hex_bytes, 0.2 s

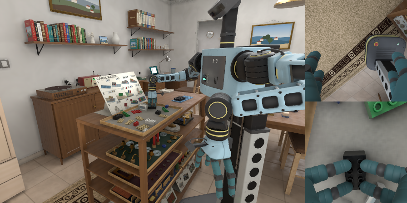R -7 406 1253, 0 100 0, -14 0 -99, 11, tips 19 -14 107, 19 13 107, -19 13 107, -19 -13 107. L 175 362 436, 0 100 0, -20 0 98, 112, tips 19 66 131, 19 -66 131, -19 -66 131, -19 66 131. Base. Camera 421, 0 27 96, 100 2 0

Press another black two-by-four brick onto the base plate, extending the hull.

800800800800800800F4A800800800800800800800800800800800800800800800800800800000800800800800800800800800800800800800800800800
